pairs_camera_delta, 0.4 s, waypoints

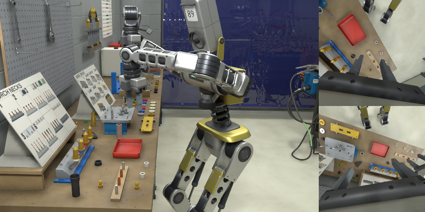R -126 -200 1399, -1 96 29, 47 26 -84, 110. L -97 2 1223, 5 94 34, 69 22 -69, 48. Base. Camera 618, 1 -96 -29

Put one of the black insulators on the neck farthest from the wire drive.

R: position x=+0 y=+0 z=+0 | L: position x=-45 y=+53 z=+22 rotation rx=+7.1 ry=-25.8 rz=-12.1 | base forward=+0 left=+0 turn_left=+0.0
